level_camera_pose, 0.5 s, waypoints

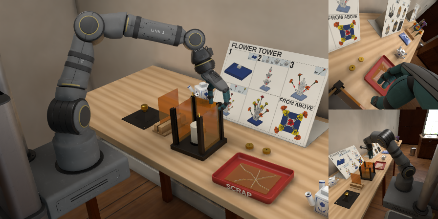R 108 599 1192, -15 98 15, 72 21 -67, 27, tips 12 19 104, 20 58 105, 5 59 106. Base. Camera 793, -4 45 89, 100 10 0
R527650548485598515572521433027t500500500i500500500m500500500 B500500500

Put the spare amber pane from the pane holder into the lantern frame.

R496650590497600503571504430027
